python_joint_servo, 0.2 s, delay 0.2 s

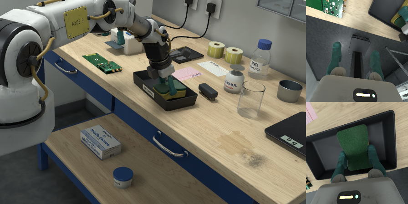R joints -27 82 -13 40 0 41 35, 651 24 42, 37 -6 -93, -14 -99 1, 47. L joints 2 42 2 84 -1 53 0, 544 187 172, 0 0 -100, 0 -100 0, 72. Torso joints 797. Camera -154 -789 617, 59 64 -49, 77 -63 10
right.servo_j([-0.477, 1.428, -0.231, 0.690, 0.005, 0.712, 0.618])
right.gripper.move(0.047)
left.servo_j([0.038, 0.735, 0.032, 1.469, -0.026, 0.931, 0.001])
left.gripper.move(0.072)
torso.move(0.797)

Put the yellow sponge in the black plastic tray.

right.servo_j([-0.474, 1.454, -0.231, 0.665, 0.005, 0.709, 0.622])
right.gripper.move(0.072)
